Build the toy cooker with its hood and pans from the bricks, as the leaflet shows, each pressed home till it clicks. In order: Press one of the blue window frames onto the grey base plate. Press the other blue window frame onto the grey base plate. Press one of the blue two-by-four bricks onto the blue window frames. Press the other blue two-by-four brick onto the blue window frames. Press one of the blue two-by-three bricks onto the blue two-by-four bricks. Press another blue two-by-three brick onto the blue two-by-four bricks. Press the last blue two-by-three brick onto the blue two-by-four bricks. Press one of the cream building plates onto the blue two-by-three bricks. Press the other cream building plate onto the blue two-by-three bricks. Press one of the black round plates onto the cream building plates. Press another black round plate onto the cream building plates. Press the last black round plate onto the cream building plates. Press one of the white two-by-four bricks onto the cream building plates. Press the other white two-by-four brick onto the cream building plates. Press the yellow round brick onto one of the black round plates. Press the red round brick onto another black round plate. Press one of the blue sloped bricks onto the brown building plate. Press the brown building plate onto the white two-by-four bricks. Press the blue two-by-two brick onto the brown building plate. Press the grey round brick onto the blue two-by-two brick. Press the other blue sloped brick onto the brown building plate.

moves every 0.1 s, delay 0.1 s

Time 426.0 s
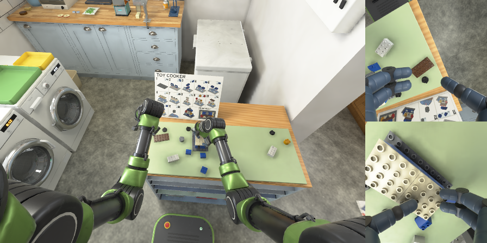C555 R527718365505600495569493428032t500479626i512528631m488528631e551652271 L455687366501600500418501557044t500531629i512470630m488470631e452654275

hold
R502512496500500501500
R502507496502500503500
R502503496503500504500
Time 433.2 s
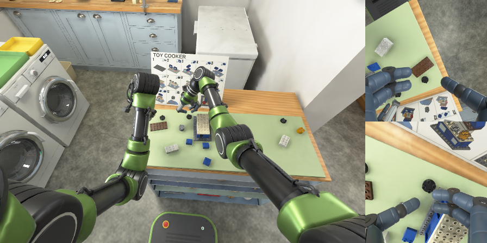C556 R508682390500600500591500541018t500482629i512517631m488517630e541621312 L455653364501600500418501557044t500531629i512470630m488470631e455649287

R502509500500499500500
R502514501
R501517501
R500519500
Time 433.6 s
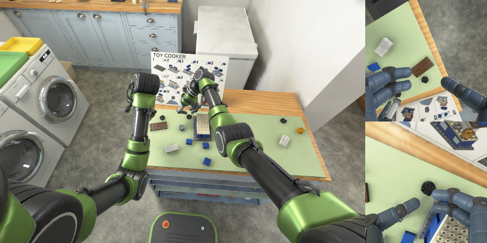C556 R508686391500600500591500541018t500482629i512517631m488517630e541619313 L455653364501600500418501557044t500531629i512470630m488470631e454649287

R500519499e499493507
R500516497
R501512497
R501508497
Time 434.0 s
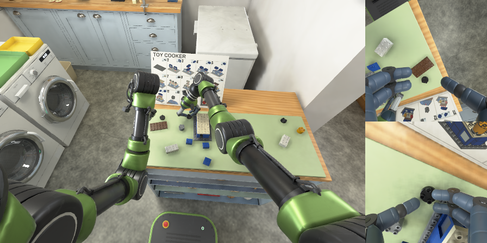C556 R508692391501600500591500541018t500482629i512517631m488517630e541617315 L455652364501600500418501557044t500531629i512470630m488470631e455649287

R501506498
R501504498
R500502498
hold
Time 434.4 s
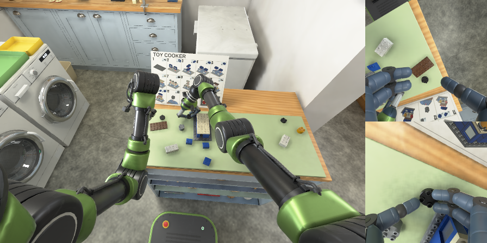C556 R508694391500600500591500541018t500482629i512517631m488517630e541616315 L455652364501600500418501557044t500531629i512470630m488470631e455649287

hold
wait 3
R501499497
R501499496
hold
